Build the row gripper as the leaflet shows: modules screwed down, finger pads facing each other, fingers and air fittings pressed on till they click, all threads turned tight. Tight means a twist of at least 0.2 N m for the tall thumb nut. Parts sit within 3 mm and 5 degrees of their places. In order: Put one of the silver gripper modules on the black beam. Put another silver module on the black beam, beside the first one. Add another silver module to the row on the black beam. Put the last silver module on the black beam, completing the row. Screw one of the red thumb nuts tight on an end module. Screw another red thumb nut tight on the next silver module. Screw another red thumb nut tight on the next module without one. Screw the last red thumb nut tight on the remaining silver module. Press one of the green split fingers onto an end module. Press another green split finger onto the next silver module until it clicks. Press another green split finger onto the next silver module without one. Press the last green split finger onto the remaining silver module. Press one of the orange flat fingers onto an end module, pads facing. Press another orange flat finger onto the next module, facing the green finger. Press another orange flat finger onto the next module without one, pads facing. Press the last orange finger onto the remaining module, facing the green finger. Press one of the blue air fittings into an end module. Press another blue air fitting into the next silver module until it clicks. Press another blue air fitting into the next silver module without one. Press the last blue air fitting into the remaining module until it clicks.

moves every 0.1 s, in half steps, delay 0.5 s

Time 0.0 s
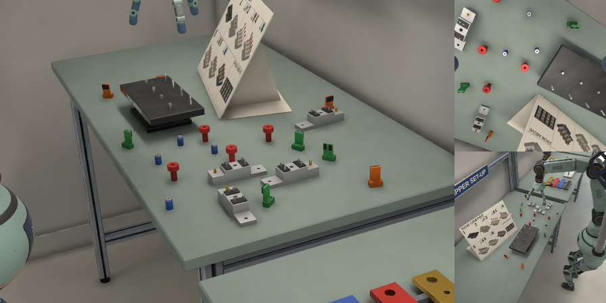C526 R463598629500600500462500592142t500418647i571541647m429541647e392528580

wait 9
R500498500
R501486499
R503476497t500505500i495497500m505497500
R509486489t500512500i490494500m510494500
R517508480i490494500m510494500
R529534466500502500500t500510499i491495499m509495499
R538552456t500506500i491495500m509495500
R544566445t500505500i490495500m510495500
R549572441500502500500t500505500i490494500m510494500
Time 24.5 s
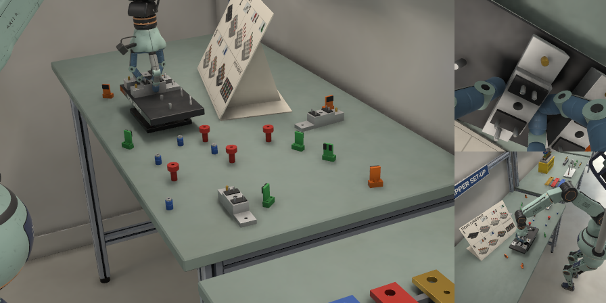C526 R441657690500600496463504593029t500463646i509513642m493513642e404557623

hold
hold
hold
R500502500m499500501
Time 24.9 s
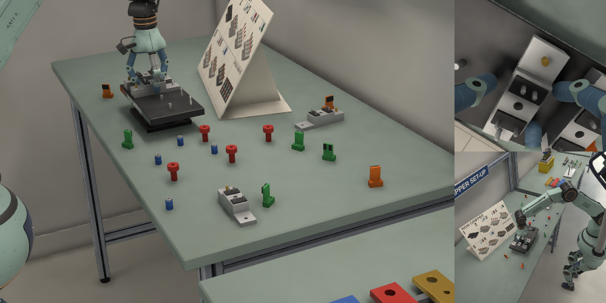C526 R441657690500600496463504593058t500458647i529518646m471519646e404557623

hold
hold
hold
R499478499
R502458493500502500500
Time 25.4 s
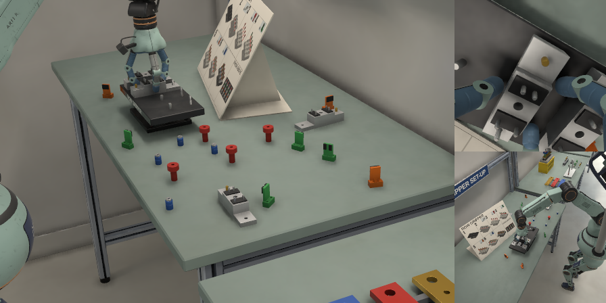C526 R441657690500600496463504593057t500463647i531518647m469519646e404557623

R510450478500508500500
R518456457500516500500t500496500i504503500m497501500
R530474431500524500500
R539496409501530499500t500497500i504502500
R544508399501534499500
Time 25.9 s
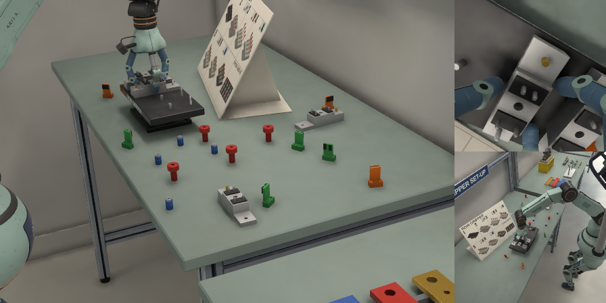C526 R441654690500600496463504593058t500463647i531518647m468519647e403555622

R544510396500536500500
R543510398500536500500
R544510396499536499500
R546512395499536499500
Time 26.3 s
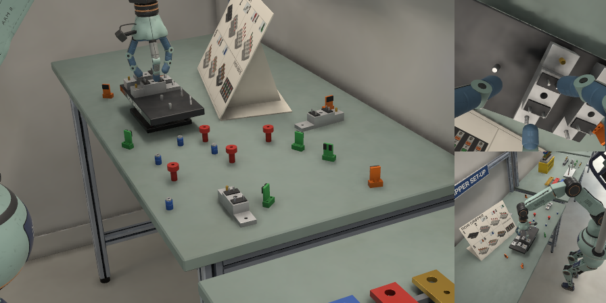C526 R446647678500600497476503597064t500460647i534520647m466520647e404547612

R544512396500536500500
R543512398501536499500
R543512398500534497500
R543510395499534499500
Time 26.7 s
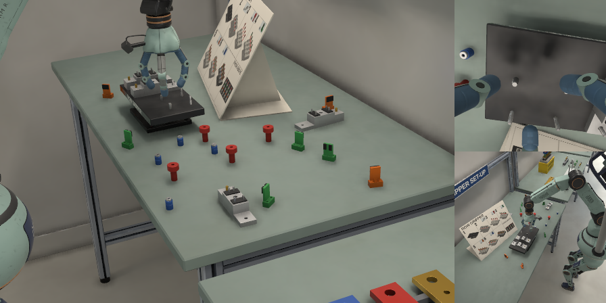C526 R456649656500600498503502600065t500459647i535520647m465520647e406541601

R544512396499536499500
R544512396499536499500
R544512396500536500500
R543512395500536500500
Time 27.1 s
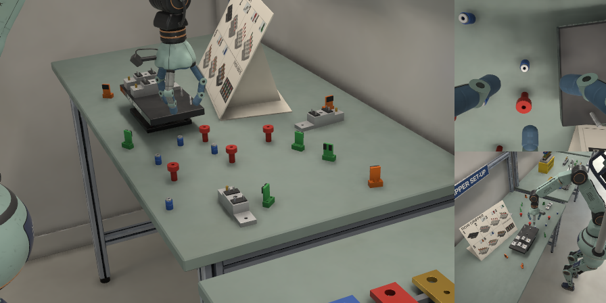C526 R465652633500600499530501595065t500459647i535520647m465520647e409539591

R543512395499536499500
R543512398499536499500
R543512398499534499500
R544512396500536500500
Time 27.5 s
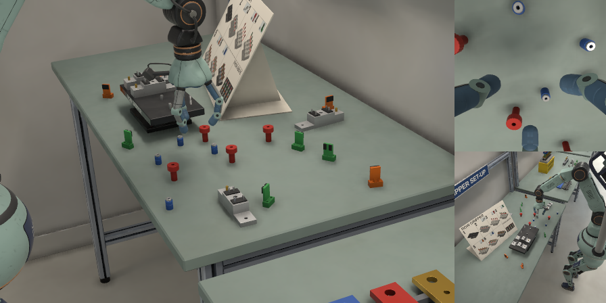C526 R475654611500600499554501584065t500459647i535520647m465520647e413539583

R543512398500536500500
R541510402499534499500
R538510410499530499500
R528512432499522499500
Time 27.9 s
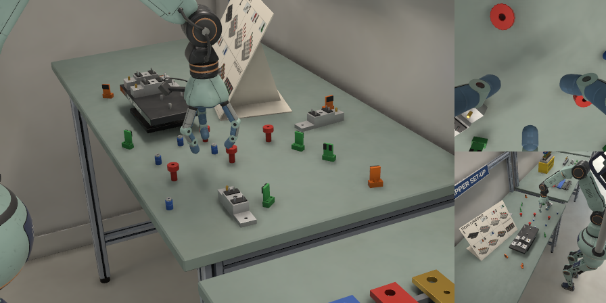C526 R484657588500600500575500566065t500459647i535520647m465520647e419541574

R520512456499516499500
R508508479
R503502495
R500500500500500500500
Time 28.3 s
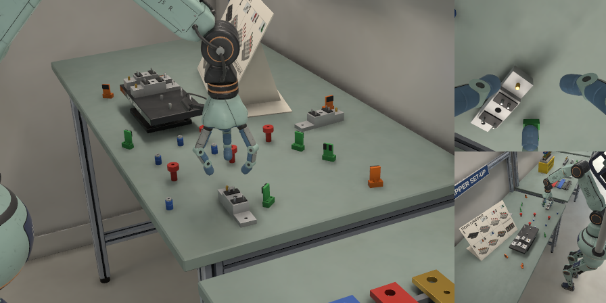C526 R494659566500600500589500545065t500459647i535520647m465520647e425546566

hold
R500504500
R500516500
R500530497
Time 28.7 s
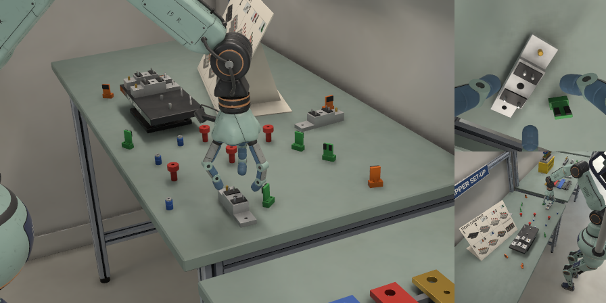C526 R497661558500600500593500536065t500459647i535520647m465520647e428548563

R500534497
R500534500t500506500i495497500m506497500
R499532501t500512500i489494500m511494500
R500528500t500512500m511494500
R500516500t500512500i489494500m511493500
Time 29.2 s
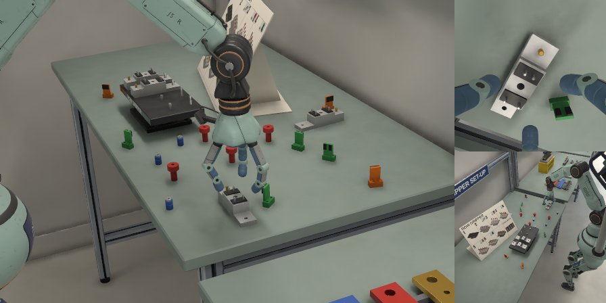C526 R497664558500600500593500536065t500459647i535520647m465520647e429549563

Rt500497500i489494500m511493500
Ri501500499m512492499
Rt500510497i493494497m508493496
Rt500527490i481487488m518488487
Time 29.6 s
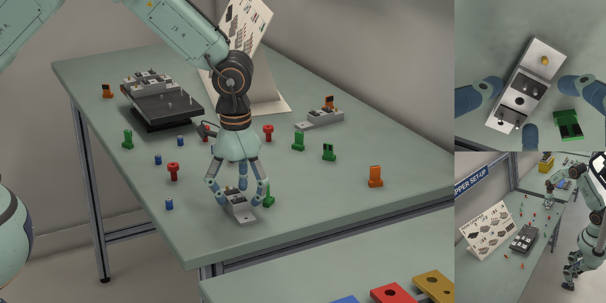C526 R497671558500600500593500536051t500466647i529517647m472516647e432552563

Rt500538482i467480477m527482477
Rt500538480i468478475m529477475
Rt500537480i479477482m520476481
Rt500535481i488477486m513475485
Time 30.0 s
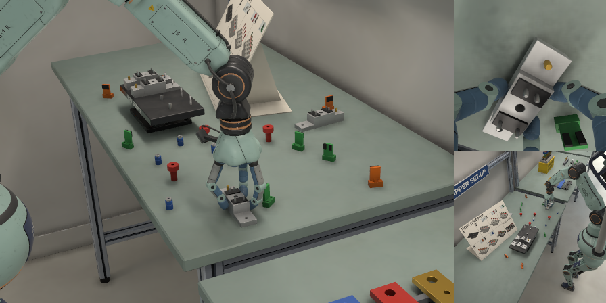C526 R497672558500600500593500536039t500465647i522514647m482512648e433553563

Rt500536481i489476487m512475486
Ri490475487m511474486
hold
Ri491475487m510474486
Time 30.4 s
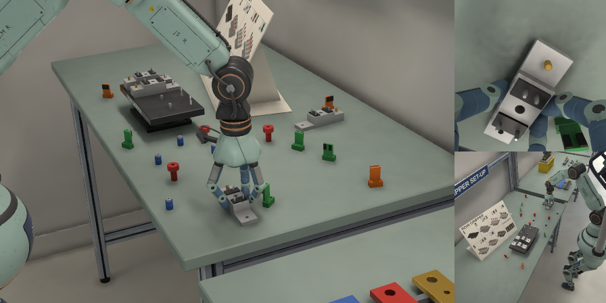C526 R497672558500600500593500536024t500470647i506513640m494513641e433553563

Rt500537480i492474487m509474487
R500490500i493474488m508473487
R499472501i494473488m507473488
R495456512500494500500
R487446530500488500500i495473488m505472488
R478452554500480500500t500538479i496473489m504472489
R469468576497470500500i497472489m503472489
R464480588497464500500m502472490
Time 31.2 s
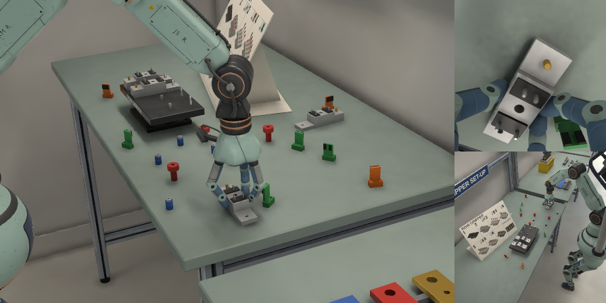C526 R497670558500600500593500536023t500469647i506512641m494512641e431551563

R462484593500464500500
R461486591501464501500
R459486592499464501500
R461488591499464501500
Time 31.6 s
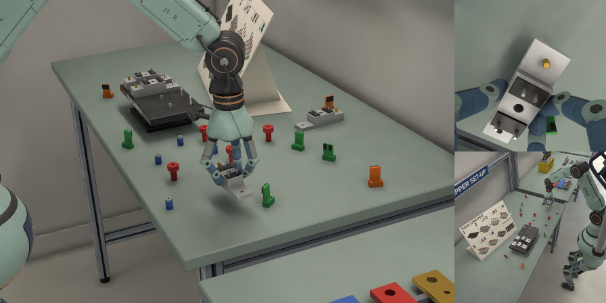C526 R493661569501600499587500550023t500468647i507511641m494512642e424545568

R462488593499464501500i498473490m501473490
R462486593499464501500
R461486591500464500500
R459486592501464501500
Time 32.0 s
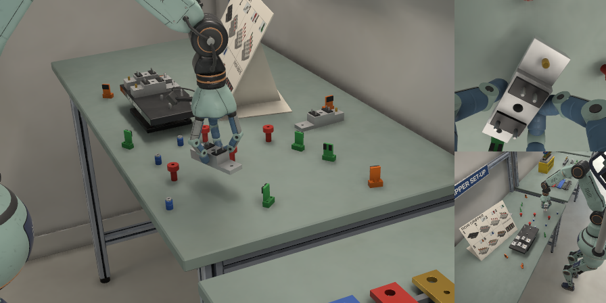C526 R484658588501600498570501572023t500468647i507511641m494511642e418540576

R459486592500464503500
R462486593499464501500
R462486593499464501500t500539478
R461486591499464501500
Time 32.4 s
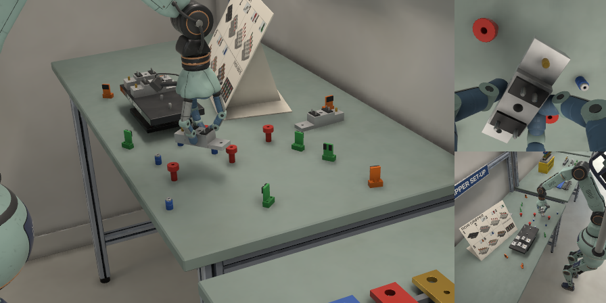C526 R476655608502600497548502588023t500468647i507511641m494511642e412539583

R461486591500464503500
R462488593500464503500
R461488591499464501500
R461486591499464501500
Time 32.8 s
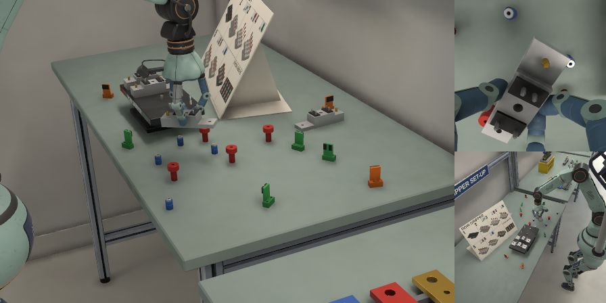C526 R467652629502600496522503597023t500468647i507511641m494511642e409539591

R461486591500464503500
R462488587500466503500t500540477i499473490m500473491
R465490582499468501500
R472494568500474500500
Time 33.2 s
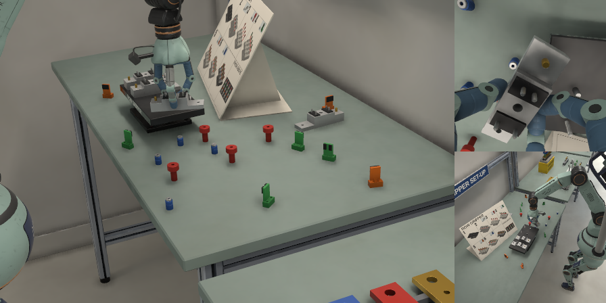C526 R458650648502600495495505600023t500468647i507511641m494511642e406541599

R480504544501484501500
R490508522501490501500
hold
hold
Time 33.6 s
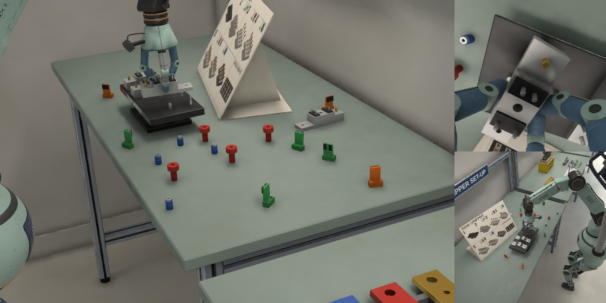C526 R450647668502600494469506595023t500468647i507511641m494511642e404545609

hold
hold
R500500500
R499504501501500501500
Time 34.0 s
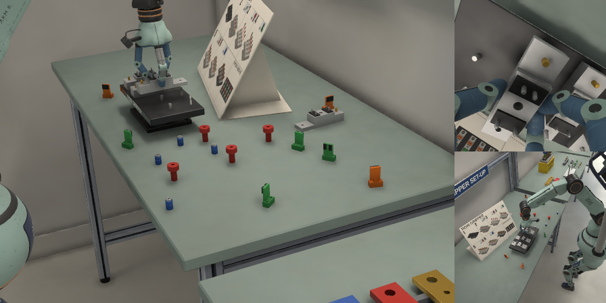C526 R447648674502600495461506592023t500467647i507511642m492511643e404547612

R499506501502500506500
R500508500
R500510500503500503500
R500510500
R500508500
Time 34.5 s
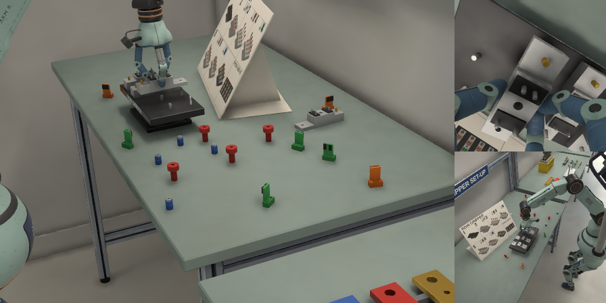C526 R447649674501600495461505592023t500467647i507511642m492511643e404547612

R500510500
R500510500
R499510499
R499510499
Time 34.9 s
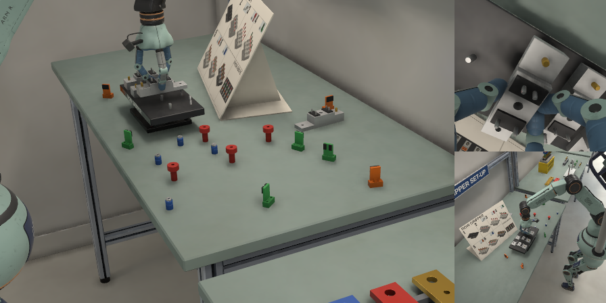C526 R447651674498600497461502592023t500467647i508511642m492511643e405548613

R499510499
R499510499
R499510499
R499510499
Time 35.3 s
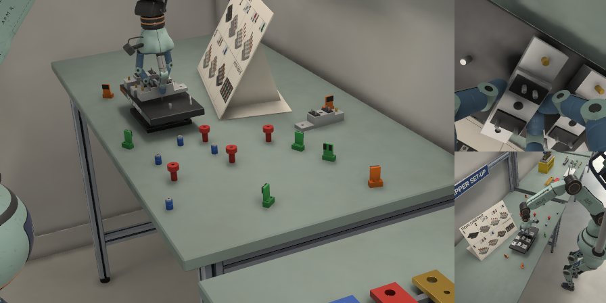C526 R447653674498600497461502592023t500467647i508511642m492511643e406549613

hold
R497502500i498474490m503473489
hold
hold
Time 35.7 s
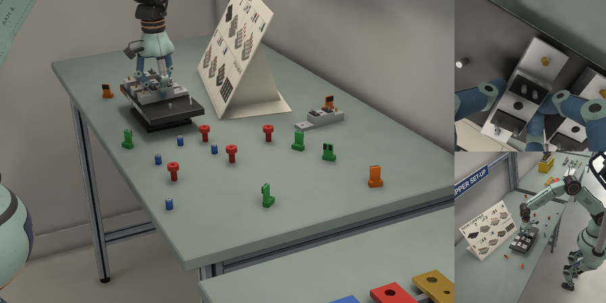C526 R447655674499600497461502592023t500467647i507511642m492511643e406550614

R499500499t500524490i497486495m503486495
Rt500502500i500499500m500498500
R500500500500500500500t500498500i502501500m498501500
Rt500496500i504502500m496502500
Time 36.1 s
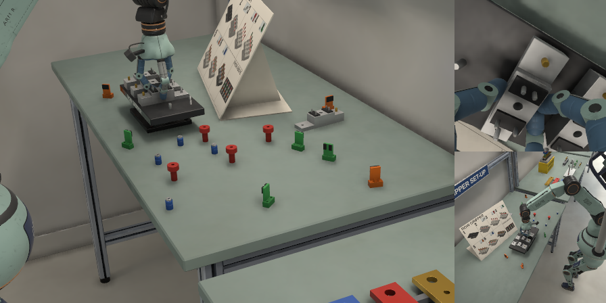C526 R447656674498600497461502592024t500467647i507511642m492511643e406550614

Rt500492499i515506502m485506501
Rt500491500i523509504m477509503
Rt500495500i521506504m479507503
R500498500t500502500i512503502m488503502
Rt500506500i505500501m495500501
hold
R500498500
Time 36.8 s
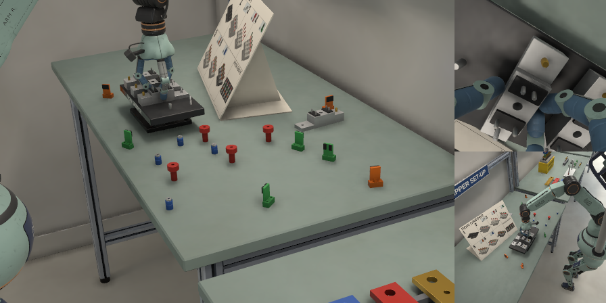C526 R447656674498600497461502592039t500460646i515514643m485514643e406550614

R501482499
R503464497500504500500
R512452487500514500500
R526450472499528499500t500496500i504502500m496502500
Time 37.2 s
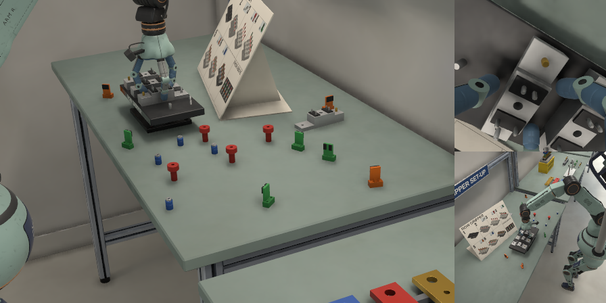C526 R447656674498600497461502592059t500461647i531519646m468519646e406550614

R544466456499546499500
R556488445499560499500t500497500
R563502439499566499500
R563504436500568497500
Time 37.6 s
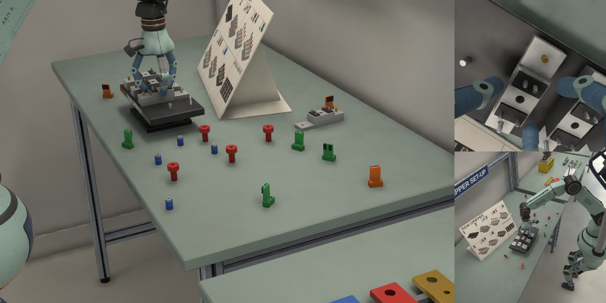C526 R448651674498600497463502593058t500463647i531519646m468519646e405548612

R562504434500570497500
R562504434500570497500
R563506436499568499500
R565506434499568499500
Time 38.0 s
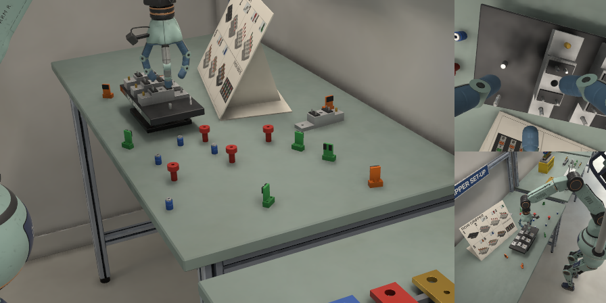C526 R458645664498600497499503600066t500459647i535520646m465521646e409546605

R565504434500570497500
R563504436500570497500
R565504434499570499500
R565506434499570499500
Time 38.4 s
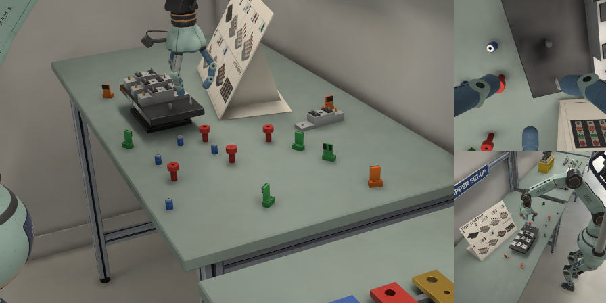C526 R472646650499600498550502587066t500459647i535521646m464521646e414546600

R563506436500568497500
R563504436500568497500
R564504433499570499500
R565504434499570499500
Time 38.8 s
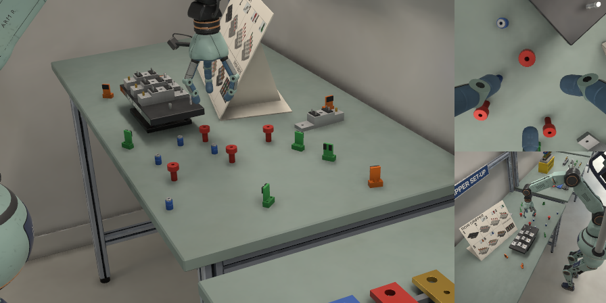C526 R486647636499600499587502550066t500459647i535521646m464521646e421549594

R565506434500570497500
R563506436500570497500
R562504434500570497500
R563504436500568497500
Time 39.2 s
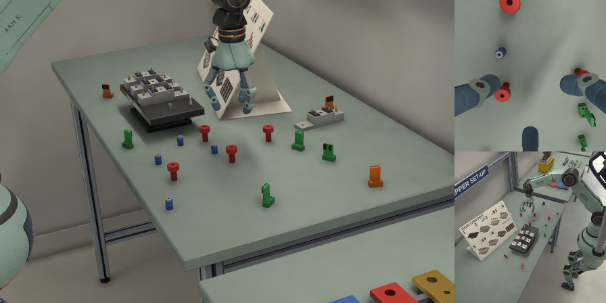C526 R500648622499600499600501500066t500459647i535521646m464521646e428554589

R559504440500564500500
R554506444500558500500
R542504457500546497500
R529502472500532497500
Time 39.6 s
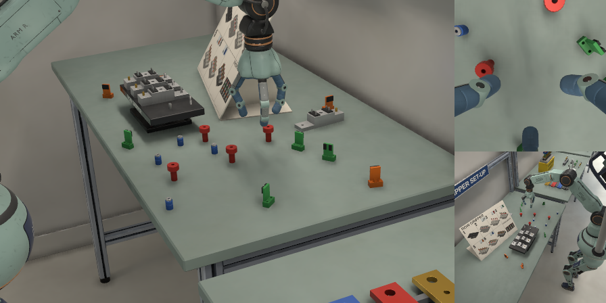C526 R514649607499600500586501449066t500459647i535521646m464521646e436561584

R512500487499516499500
R504502496
hold
hold
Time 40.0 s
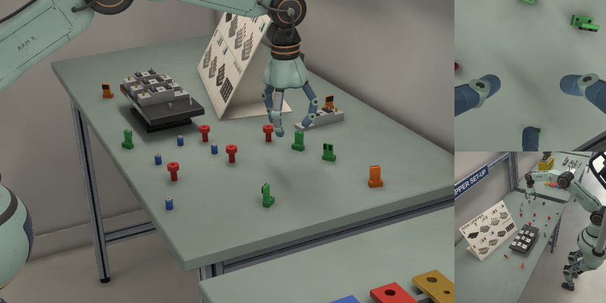C526 R526650595499600500554501416066t500459647i535521646m464521646e444571578

hold
B503503500
B507508500
B512514501
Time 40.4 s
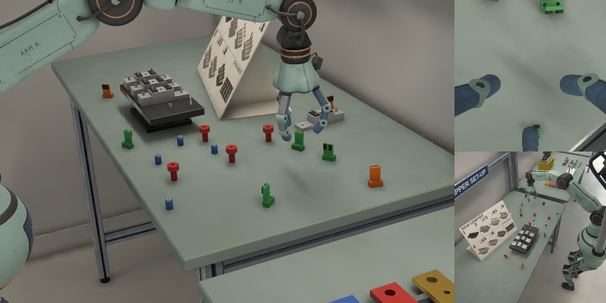C526 R529650592500600500544500410066t500459647i535521646m464521646e445572578

B517519501
B521524502
B525528502
B528531502
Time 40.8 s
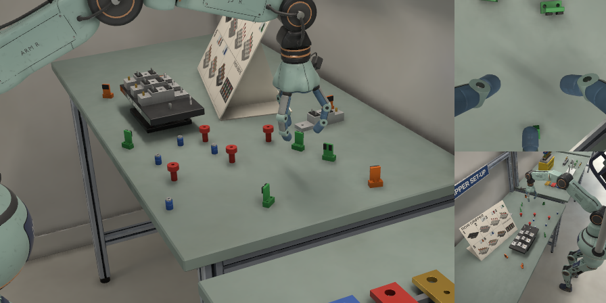C526 R529650593500600500545500411066t500459647i535521646m464521646e445572579

B530534502
B531535502
B531536502
B531536502
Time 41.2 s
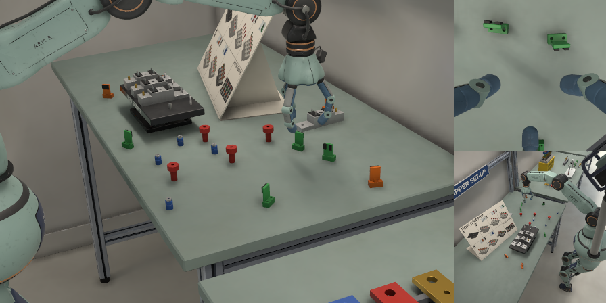C526 R534650607500600500545500411066t500459647i535521646m464521646e450572592

B530534502
B529532502
B526530502
B523526502
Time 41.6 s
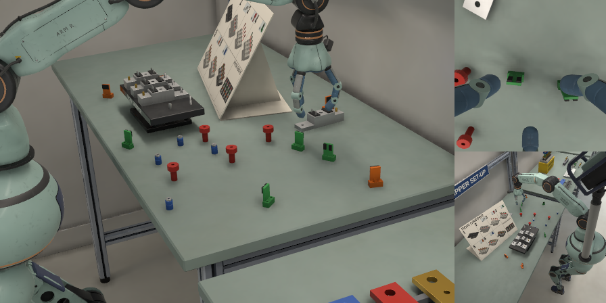C526 R540650627500600500546500411066t500459647i535521646m464521646e456572612

B519521501
B514516501
B509511500
B505505500
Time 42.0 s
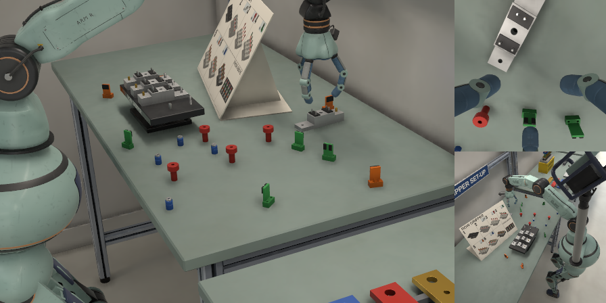C526 R546651647500600500546500411066t500459647i535521646m464521646e462572630

hold
hold
hold
hold
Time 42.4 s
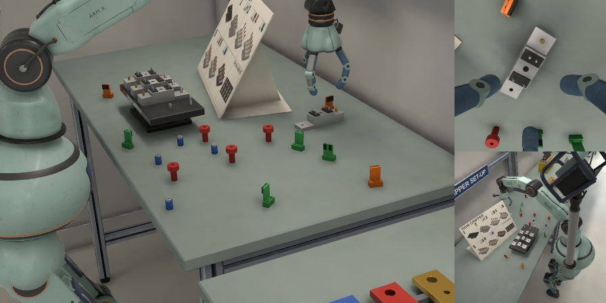C526 R549651657500600500547500412066t500459647i535521646m464521646e465572640

hold
hold
hold
R500486500
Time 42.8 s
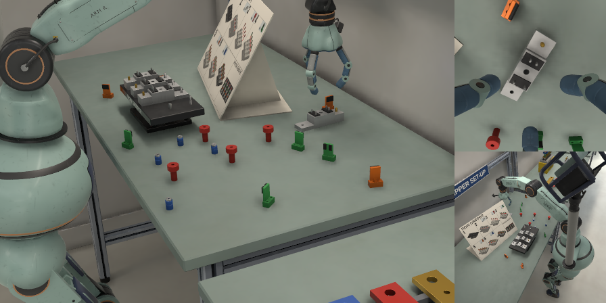C526 R549650656500600500547500411066t500459647i535521646m464521646e465572640

R500472500
R503474497
R504488496
R504510496
R503530497
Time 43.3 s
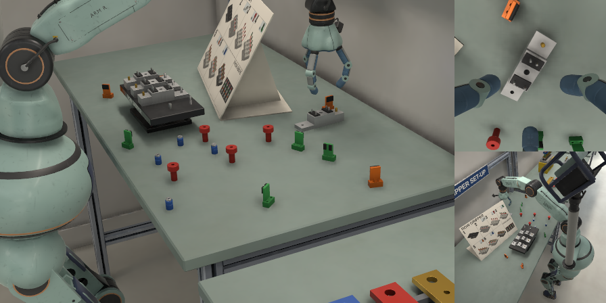C526 R549650657500600500547500411066t500459647i535521646m464521646e465572640

R501548499
R503558500
R500554500
R500540500
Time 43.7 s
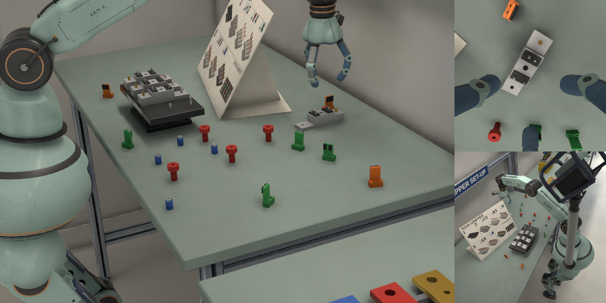C526 R550646656500600500547500411066t500459647i535521646m464521646e466572640

R500518500
hold
hold
R499516499
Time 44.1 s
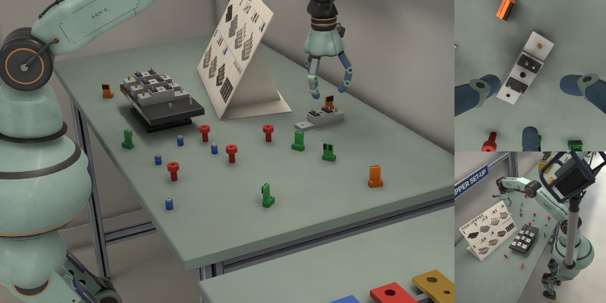C526 R550657656500600500547500411066t500459647i535521646m464521646e467576640

R499534499
R500540497
R501538499t500506500i496497501m505497501
R500534500t500512500i490494501m510494501
